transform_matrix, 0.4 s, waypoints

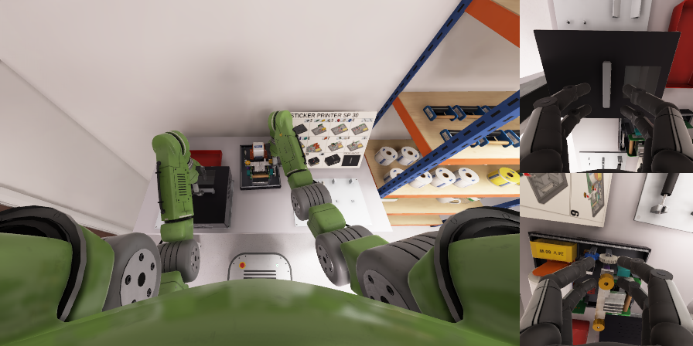R 580 -73 116, 0 1 -100, -97 -22 0, 32, tips 18 -24 146, 18 24 146, -18 24 147, -18 -24 147. L 413 254 183, 0 0 -100, 100 0 0, 46, tips 18 31 147, 18 -31 146, -18 -31 147, -18 31 146. Base. Head 0 60. Camera 100 1 826, 50 0 -87, 0 -100 0
right matrix: 0.224 -0.975 0.004 0.580 -0.975 -0.224 0.006 -0.073 -0.005 -0.005 -1.000 0.116; gripper: 0.032; thumb: 0.018 -0.024 0.146; index: 0.018 0.024 0.146; middle: -0.018 0.024 0.147; ring: -0.018 -0.024 0.147
left matrix: -0.003 1.000 -0.001 0.413 1.000 0.003 -0.002 0.254 -0.002 -0.001 -1.000 0.183; gripper: 0.046; thumb: 0.018 0.031 0.147; index: 0.018 -0.031 0.146; middle: -0.018 -0.031 0.147; ring: -0.018 0.031 0.146
base: 0.000 0.000 0.000
head: 0.002 1.048

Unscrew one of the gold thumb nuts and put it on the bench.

right matrix: -0.230 -0.973 -0.001 0.572 -0.973 0.230 0.004 -0.072 -0.004 0.002 -1.000 0.116; gripper: 0.031; thumb: 0.018 -0.023 0.146
left matrix: -0.003 1.000 0.000 0.413 1.000 0.003 0.000 0.254 0.000 0.000 -1.000 0.183; gripper: 0.047; index: 0.018 -0.032 0.146; middle: -0.018 -0.032 0.146
